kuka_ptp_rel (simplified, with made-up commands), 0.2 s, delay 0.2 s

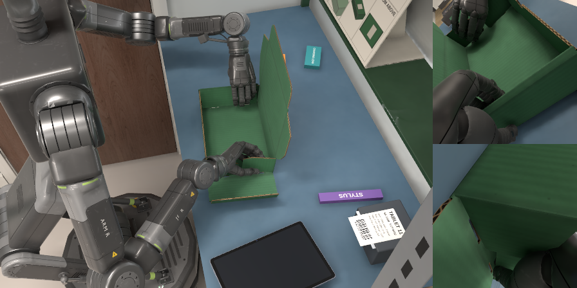R joints -3 39 -27 123 5 -38 -35, 430 -193 18, 76 -29 -59, 37 93 3, 0, tips 16 38 123, 19 50 124, 5 51 124, -13 51 121, -28 53 109. L joints 48 19 -41 74 76 -89 -70, 477 75 27, 1 0 -100, 25 97 0, 23, tips 15 -35 124, 21 -73 125, 4 -73 126, -12 -71 122, -27 -67 109. Torso joints 306. Base. Camera 127 -851 1036, 18 60 -78, 94 -33 -4

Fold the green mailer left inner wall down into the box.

L: GRIP(1.2)
L: SET_thumb({thumb_x 2.1, thumb_y -16.2, thumb_z -7.2})
L: SET_index({index_x -1.2, index_y 10.5, index_z -1.9})
L: SET_middle({middle_x 0.7, middle_y 4.6, middle_z -1.6})
L: SET_ring({ring_x -0.1, ring_y 2.0, ring_z -0.8})
L: SET_little({little_x 0.2, little_y -1.8, little_z 0.0})
